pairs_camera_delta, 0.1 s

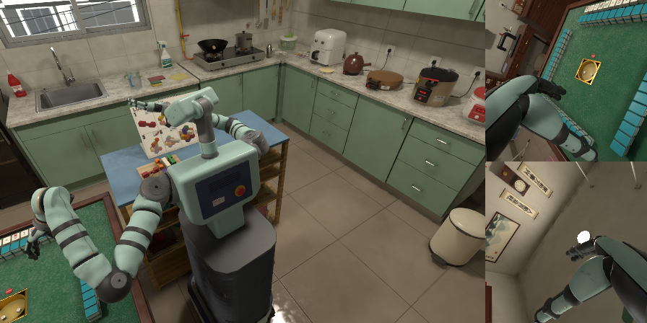R -475 -260 1172, -94 -31 15, -19 12 -97, 81, tips 13 -10 103, 18 89 104, 3 90 105. L -591 276 820, 18 83 53, 96 -28 11, 81, tips 13 10 103, 18 -89 104, 3 -90 105. Base. Camera 927, -1 -78 -62

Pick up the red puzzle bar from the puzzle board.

R: position x=-63 y=+53 z=+27 rotation rx=-32.1 ry=+14.4 rz=-15.7 thumb thumb_x=+0 thumb_y=+0 thumb_z=+0 index index_x=+0 index_y=+0 index_z=+0 middle middle_x=+0 middle_y=+0 middle_z=+0 | L: position x=+0 y=+0 z=+0 rotation rx=+0.0 ry=+0.0 rz=+0.0 thumb thumb_x=+0 thumb_y=+0 thumb_z=+0 index index_x=+0 index_y=+0 index_z=+0 middle middle_x=+0 middle_y=+0 middle_z=+0 | base forward=+0 left=+0 turn_left=+0.0
